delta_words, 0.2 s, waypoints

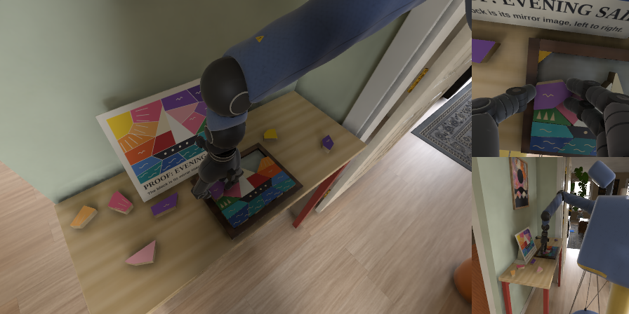R -17 581 329, -7 99 8, 76 0 65, 42, tips 0 -32 176, 15 32 178, -15 31 178. Base. Camera 629, 5 80 60, 100 -7 0

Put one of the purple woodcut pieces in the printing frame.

R right 0 tipaway 0 open 6t500496500i500504500m500503500 B500500500
